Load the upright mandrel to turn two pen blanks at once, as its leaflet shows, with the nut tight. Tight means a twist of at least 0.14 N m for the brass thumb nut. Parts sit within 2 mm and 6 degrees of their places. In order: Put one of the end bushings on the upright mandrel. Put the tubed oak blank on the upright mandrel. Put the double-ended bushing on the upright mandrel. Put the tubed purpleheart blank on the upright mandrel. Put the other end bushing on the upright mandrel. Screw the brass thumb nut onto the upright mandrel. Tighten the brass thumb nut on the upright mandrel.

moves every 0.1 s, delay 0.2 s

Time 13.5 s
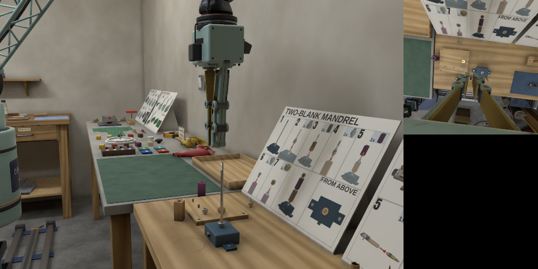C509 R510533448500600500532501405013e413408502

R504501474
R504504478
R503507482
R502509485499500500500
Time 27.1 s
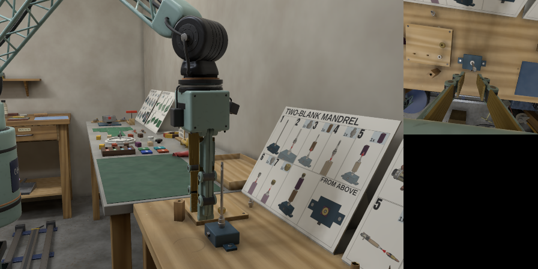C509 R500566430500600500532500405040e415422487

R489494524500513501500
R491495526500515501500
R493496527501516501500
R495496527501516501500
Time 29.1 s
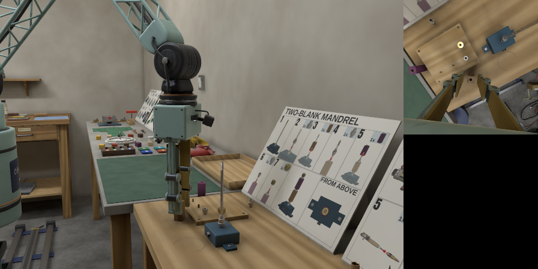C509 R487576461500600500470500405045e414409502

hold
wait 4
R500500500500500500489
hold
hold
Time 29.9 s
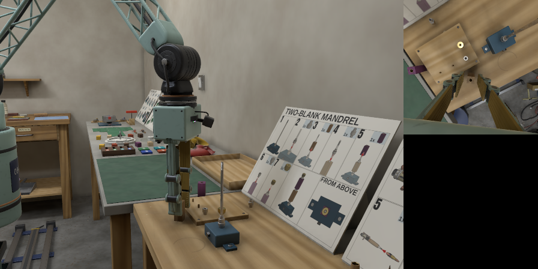C509 R487577461500600500470500405043e414409502

hold
R500500500500500500492
hold
hold
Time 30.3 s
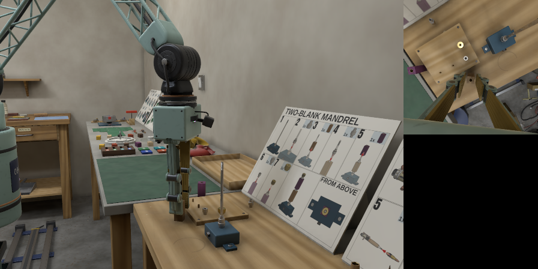C509 R487577461500600500470500405031e414409502

hold
R500500500500500500494
hold
R500500500500500500497
hold
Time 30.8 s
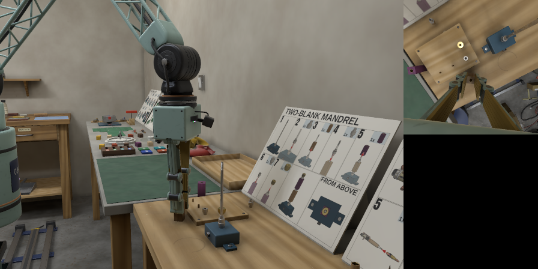C509 R487577461500600500470500405022e414409502

R500500500500500500490
hold
hold
hold
hold
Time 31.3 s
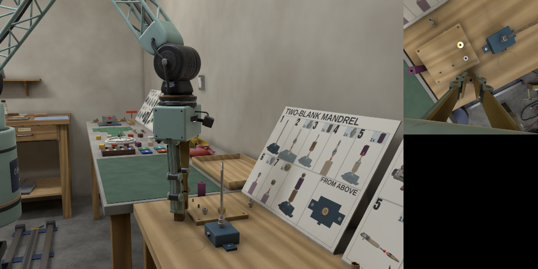C509 R487577461500600500470500405022e414409502

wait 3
R500498500
R500497500
R500493500
R500490499
R499485499
R500483499
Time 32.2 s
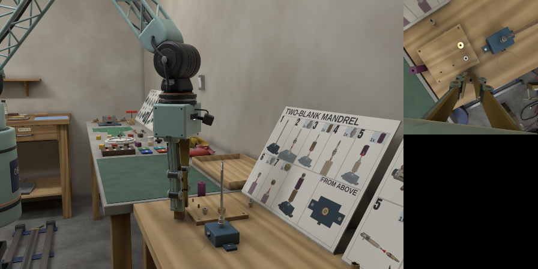C509 R487575461500600500470500405022e413408502

R501479500500498501500
R501476499500495501500
R503473498500492501500
R504473496501490500500
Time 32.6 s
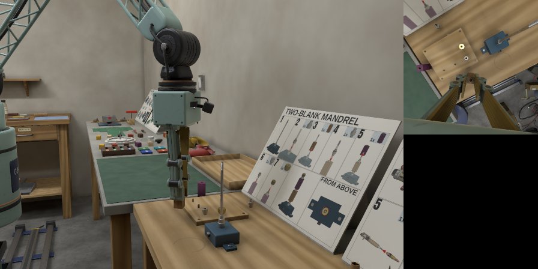C509 R487565461500600500473500404022e410403504

R506474494501489501500
R507473492500489501500
R509473491500490500500
R510475490500490500500
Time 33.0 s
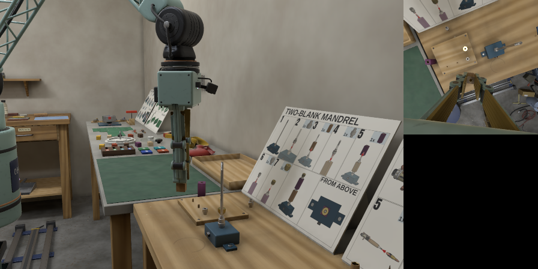C509 R489555459500600500486500401022e408400505

R511477488500489500500
R511477488500489500500
R511476489500490500500
R511476490500490500500
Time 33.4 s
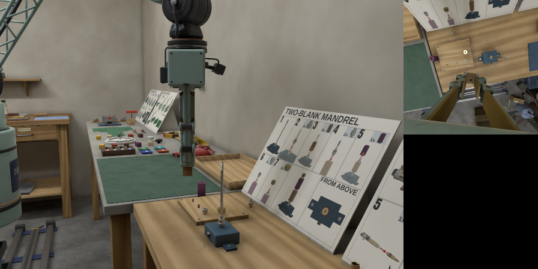C509 R494543454499600501504501400022e406399504

R512476490500489500500
R513477489500489500500
R514479487500489500500
R515482485500490499500
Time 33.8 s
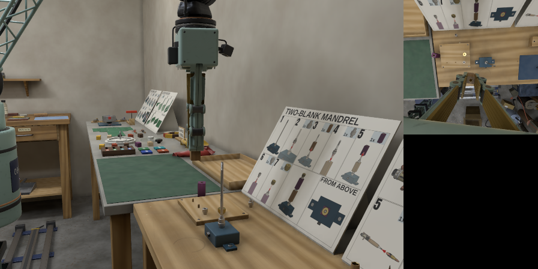C509 R499533449499600501520501402022e407400503

R516486482499492499500
R517491479499493499500
R518498479
R517503480500499500500
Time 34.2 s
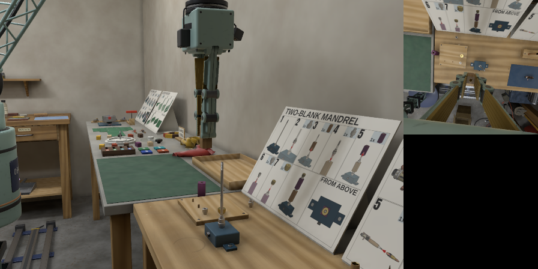C509 R504527443499600500531501405022e408403501

R514507483
R511509486
R506510491
R503510495
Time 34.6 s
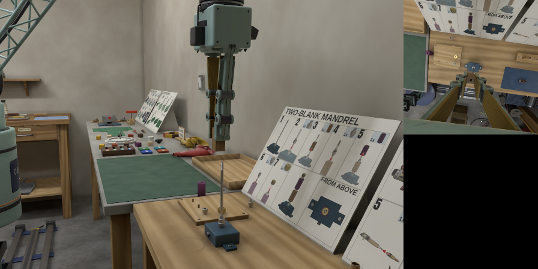C509 R511528435499600501533501406022e415416495

R501507498
R500504499
hold
hold
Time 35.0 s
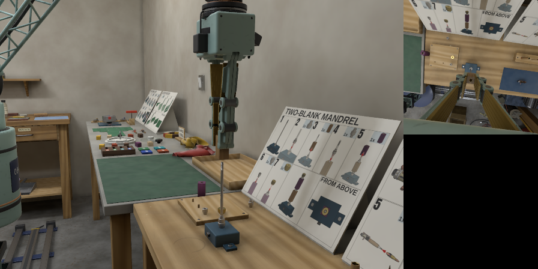C509 R512531434499600500533501406022e415417494

hold
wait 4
R500501500
R500503500
R500504500
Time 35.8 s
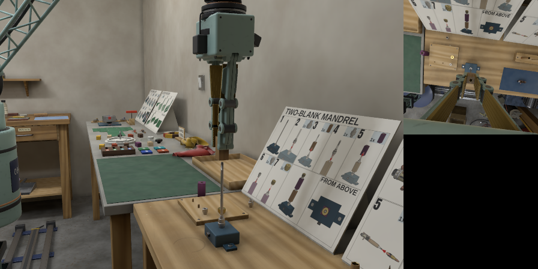C509 R512531434499600500533501406022e415417494

R501504500
R501503500
R500504500
R500504500
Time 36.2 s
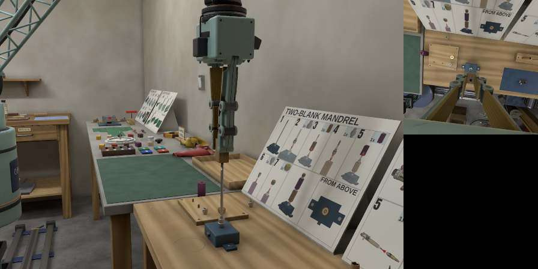C509 R512533434499600500533501406022e416418494

R500504500
R500504500
R500505500
R500506500
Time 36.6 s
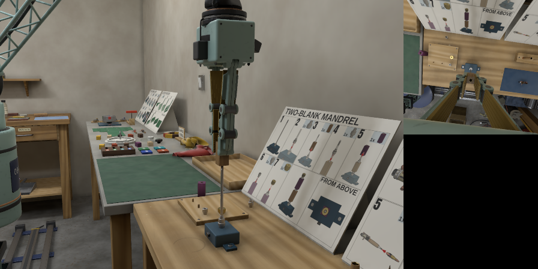C509 R512535434499600500533501406022e416418494

R500506500
R500506500
R500506499
R500506499
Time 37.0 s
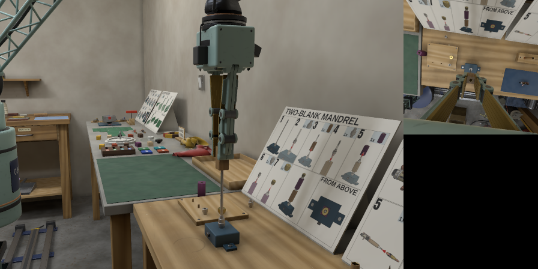C509 R512537434499600500533501406022e416419493

R500505500
R500505501
R500505501
R500506500
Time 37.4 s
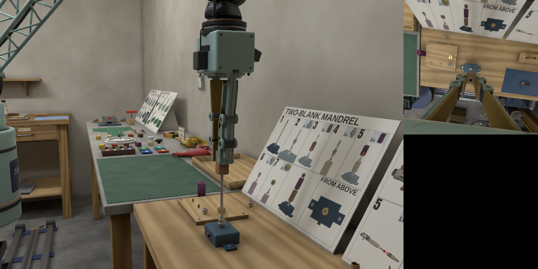C509 R512540434499600500533501406022e417420493

R500506500
R500507500
R500506500
R500505500
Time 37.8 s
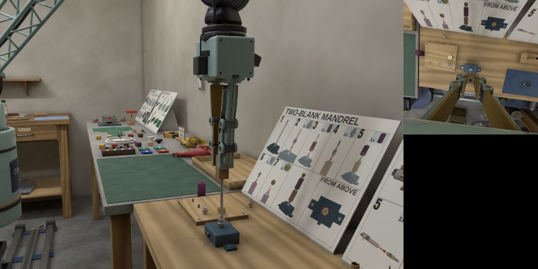C509 R512542434499600500533501406022e417421493

R500505500
R500506500
R500506500
R500505499
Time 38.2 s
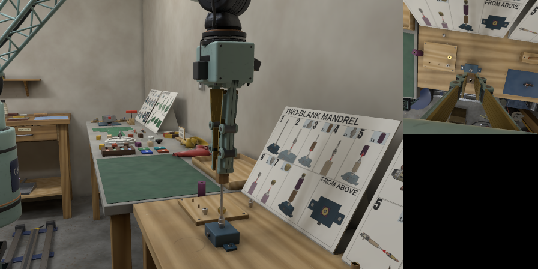C509 R512545434499600500533501406022e418422492

R500505499
R500506499
R500506500
R501506501
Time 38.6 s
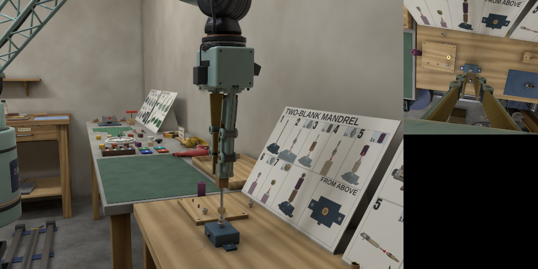C509 R512547433499600500533501406022e418422492

R501506501
R500507500
R499506500
R500506500
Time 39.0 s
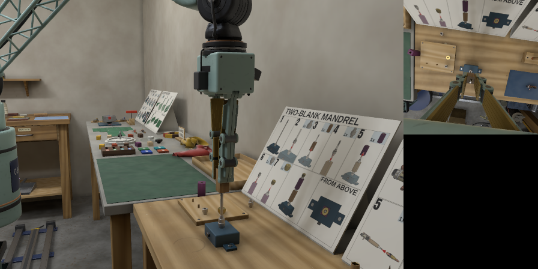C509 R512550433499600500533501406022e419424492

R500505501
R500506500
R500506500
R500506500
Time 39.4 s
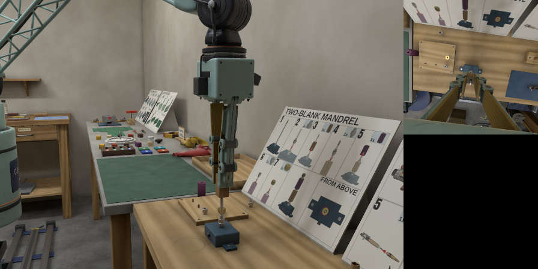C509 R512552434499600500533501406022e419425492

R500506500
R500506500
R500506500
R499506500
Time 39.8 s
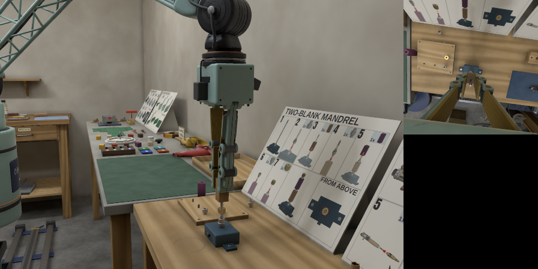C509 R512555433499600500533501406022e420426491

R499506500
R500506500
R501506500
R500506500
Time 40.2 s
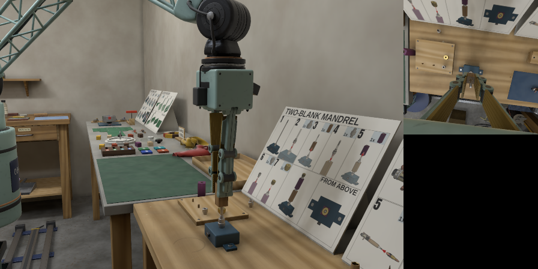C509 R512557434499600500533501406022e420427491

R500506500
R500505501
R500505501
R500505500
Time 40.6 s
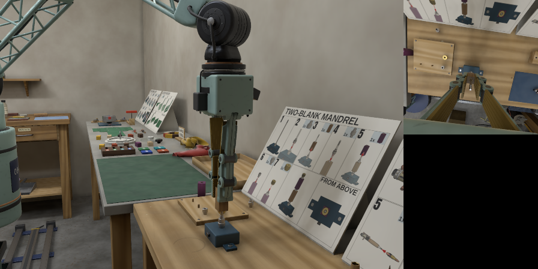C509 R512560434499600500533501406022e421428491

hold
R500502500
R500501500
R500502500
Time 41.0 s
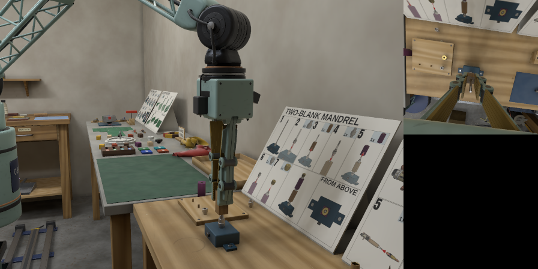C509 R512561434499600500533501406022e421429490

hold
R500502500
hold
R501502499
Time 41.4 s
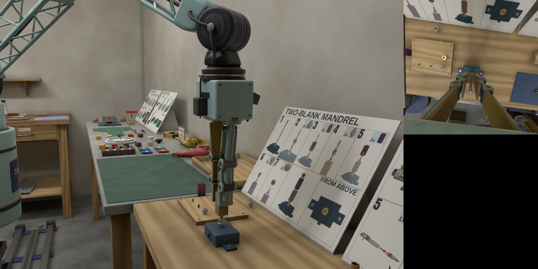C509 R512562434499600500533501406022e421429490

R501502499
hold
R500502500
R500503500
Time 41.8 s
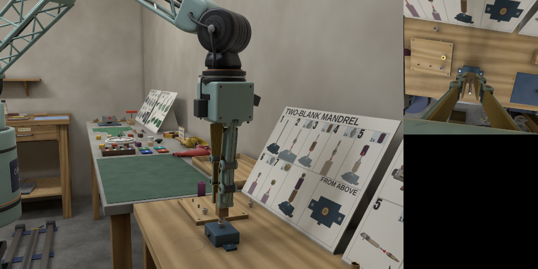C509 R512563433499600500533501406022e421430490

hold
R500500500
hold
hold
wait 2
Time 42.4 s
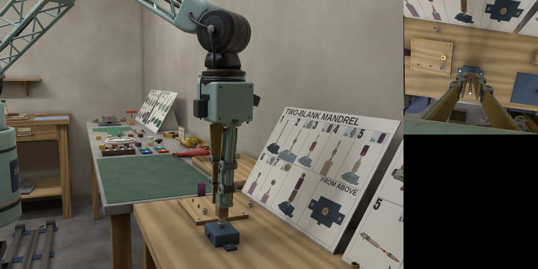C509 R512563433499600500533501406022e421430490

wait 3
R499500501
hold
hold
R500501500500500500500
hold
R500502500
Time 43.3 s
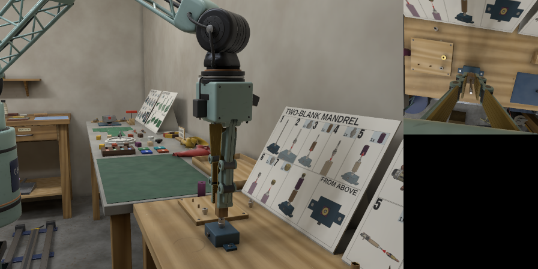C509 R512563434500600500533500406022e421429490

hold
R499501500
R499501500
hold
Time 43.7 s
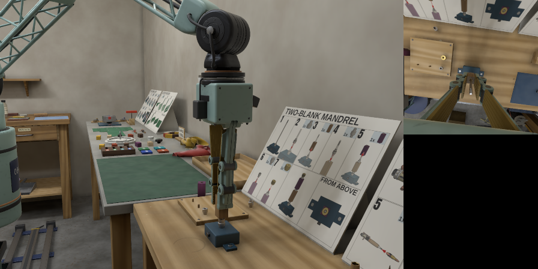C509 R512563434500600500533500406022e421429490

R500501500
R500501500
R500502500
hold
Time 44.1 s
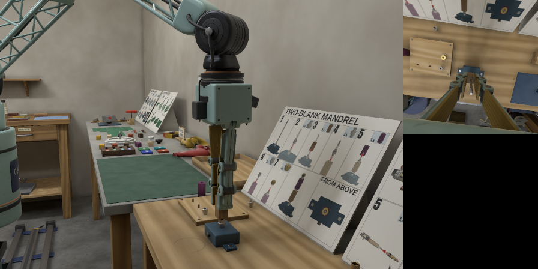C509 R512564434500600500533500406022e421430490

R500501500
hold
R500502501
hold
R500503500
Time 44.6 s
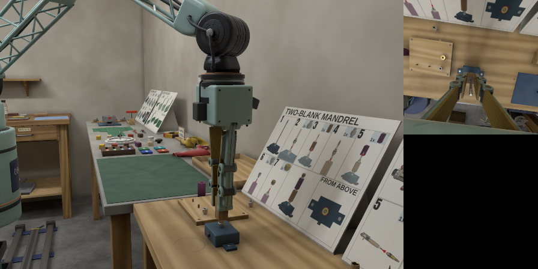C509 R512564434500600500533500406022e421430490

hold
hold
R500504501
hold
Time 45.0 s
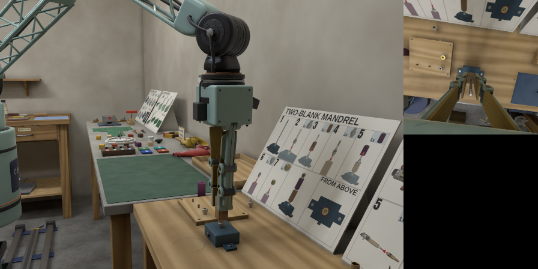C509 R512564434500600500533500406022e421430490

R500500500
hold
hold
hold
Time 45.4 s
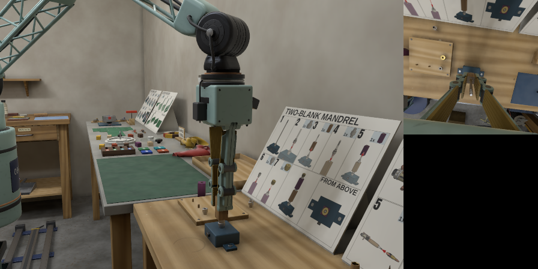C509 R512564434500600500533500406022e421429490

hold
hold
R500500500500500500518
R500500501
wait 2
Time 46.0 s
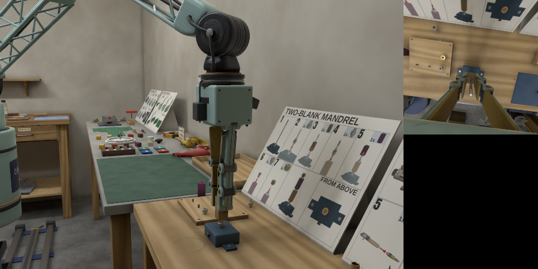C509 R512564434500600500533500406027e421430490

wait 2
R501500500
R503500501
R506500502
R508499503
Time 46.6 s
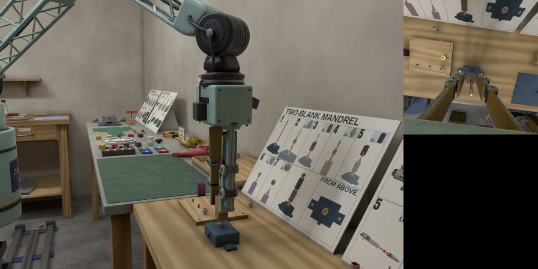C509 R512564434500600500533500406040e422430490

R512498505
R515497506
R518498507
R521498507
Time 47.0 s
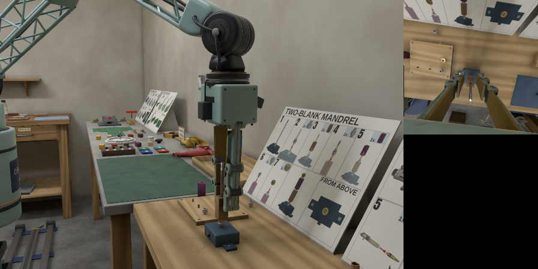C509 R516563436500600500533500406040e424433492

R523497510
R523496514
R520497519
R516499522
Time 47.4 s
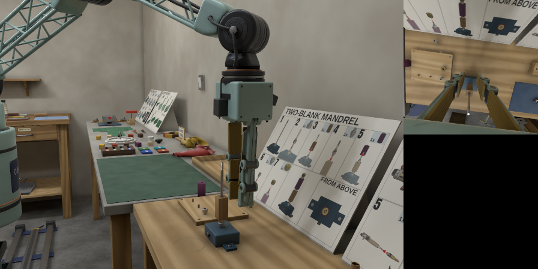C509 R524562438499600500533501406040e428438493

R511500526
R507500528
R504500528
R503499527500500500497
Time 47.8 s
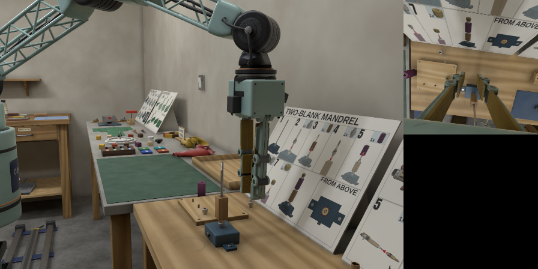C509 R531562448499600500533500406040e431440499

R503501528
R503501528
R503500528
R503501527
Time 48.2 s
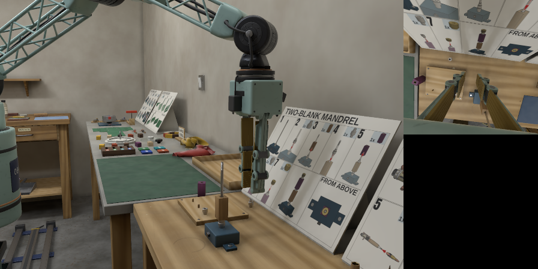C509 R532562459500600499533500406037e432435506

R503502527
R503502528
R503504528
R502508525
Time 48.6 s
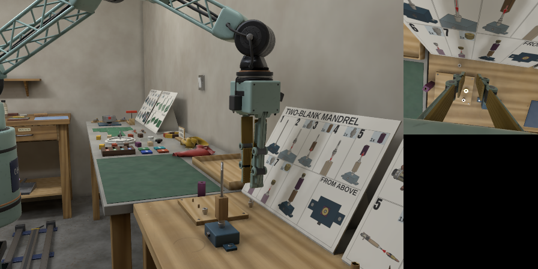C509 R533563471499600499533500406037e433431512

R502516520
R501521514
R501524507
R501524503
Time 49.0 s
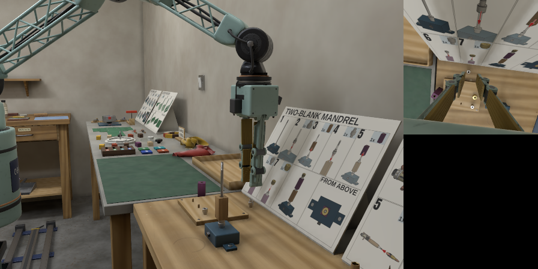C509 R534566481499600499533500406037e435430518

R500521501
R501517500
R501513500
R501511500
